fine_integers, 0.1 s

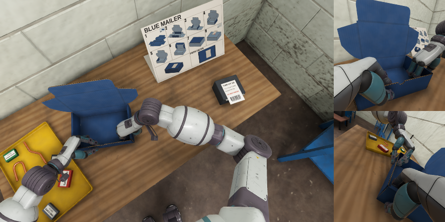R 554 -92 24, 0 -1 -100, 26 96 -1, 14, tips 22 44 151, 29 78 153, 6 79 153. L 563 80 57, -9 -58 -81, -95 31 -11, 0, tips 21 -46 153, 29 -64 155, 6 -63 154. Base. Camera 286 -161 978, 30 -13 -94, -41 -91 0
55402,-9156,2435,-4160,-31104,164,1425,2194,4399,15063,2944,7820,15348,595,7907,15324,56282,7983,5697,15151,-21641,6116,0,2112,-4633,15287,2890,-6378,15454,610,-6273,15363,0,0,0

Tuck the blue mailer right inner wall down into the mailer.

55414,-9085,2271,-4167,-31197,-802,0,2491,6413,14337,2940,6245,14858,597,7288,15156,56259,8019,5199,15138,-21648,6050,0,2012,-7429,14166,2857,-4346,14492,632,-5436,14935,8,7,4
